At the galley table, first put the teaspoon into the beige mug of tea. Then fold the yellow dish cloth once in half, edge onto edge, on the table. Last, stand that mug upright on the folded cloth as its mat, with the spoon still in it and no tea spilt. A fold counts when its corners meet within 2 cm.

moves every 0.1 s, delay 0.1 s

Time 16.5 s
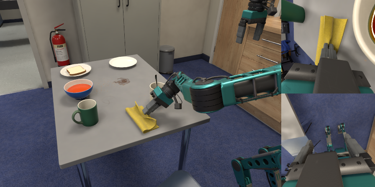C532 R617574474500600500592500539094e689531482 L499642431429569486563571532004e542580369

L500500500500500500512
hold
hold
hold
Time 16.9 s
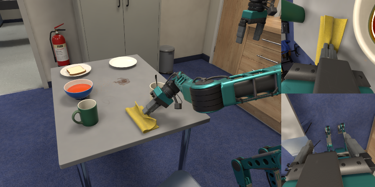C532 R617574474500600500592500539094e689531482 L499642431429569486563571532014e542580369

hold
hold
L503495501e499495500
L509486502
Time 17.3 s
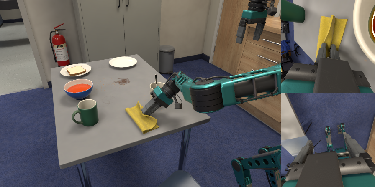C532 R617574474500600500592500539094e689531482 L499642431429569486563571532016e542579369

L514478503500500499540
L516473505500501498540
L513473508499503495540
L510477511499506489540
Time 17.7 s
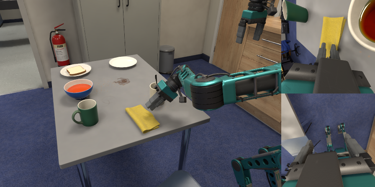C532 R617574474500600500592500539094e689531482 L505632433431571487565569531020e542576369

L507480513499509485540
L505481514499509484540
L505481515499509485540
L506480515499509485540
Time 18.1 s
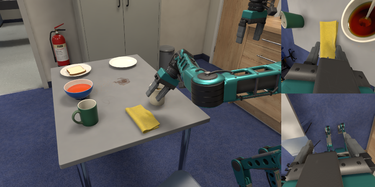C532 R617574474500600500592500539094e689531482 L508623439447584494582553521056e541574369

L506481514499509484533
L506483515499510484500
L506486516498509485500
L506488517499508486500
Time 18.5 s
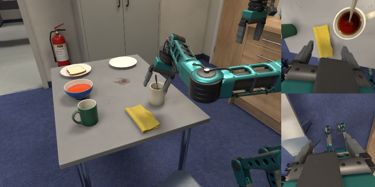C532 R617574474500600500592500539094e689531482 L511615446468595499594532507092e541573376

L507492521499508486500
L508497527499509485500
L509501528499509486500
L508502524499507489500
